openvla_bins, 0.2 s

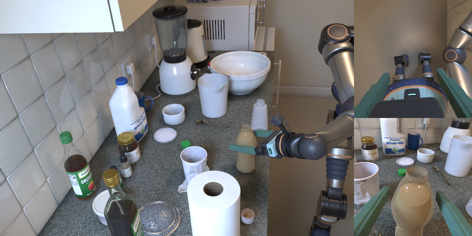R 201 68 1000, -63 -3 78, 70 -46 55, 80. L 674 -180 803, 10 83 55, -96 -6 27, 80. Camera 736, -10 -83 -55

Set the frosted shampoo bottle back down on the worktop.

129 133 131 128 128 128 255 128 128 128 128 128 128 255
